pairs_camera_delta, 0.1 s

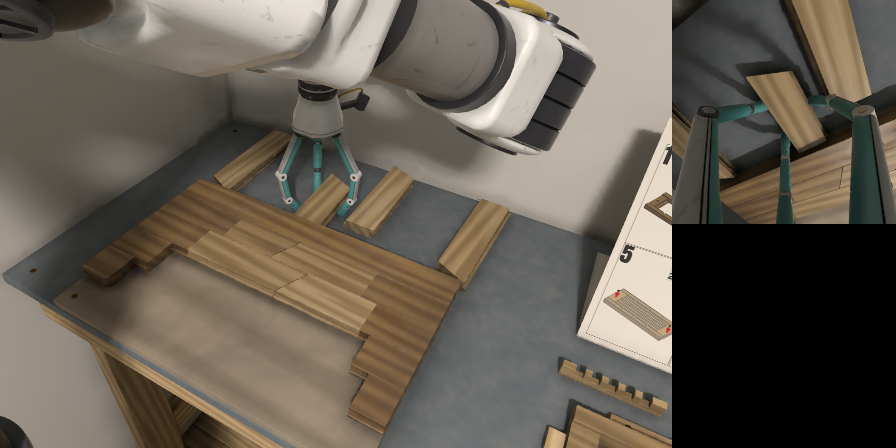R -33 -41 894, -3 76 65, 2 65 -76, 63, tips 0 -32 199, 40 24 200, -28 19 199. Base. Camera 563, 3 -76 -65

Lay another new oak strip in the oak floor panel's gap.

position x=+0 y=+0 z=+0 grip=-15 thumb thumb_x=+0 thumb_y=+5 thumb_z=-1 index index_x=-22 index_y=-13 index_z=-4 middle middle_x=+14 middle_y=+3 middle_z=-3 | base forward=+0 left=+0 turn_left=+0.0
